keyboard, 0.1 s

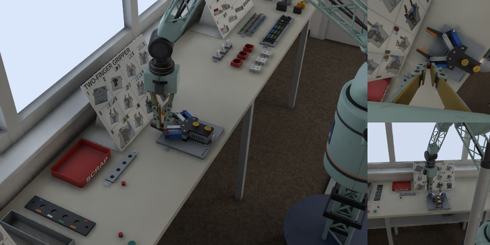R -77 1206 1426, -2 100 -2, 99 1 -14, 13. Base. Camera 2105, 0 65 76, 100 0 0

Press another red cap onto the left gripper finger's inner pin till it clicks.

> d2 f1 w6 x13
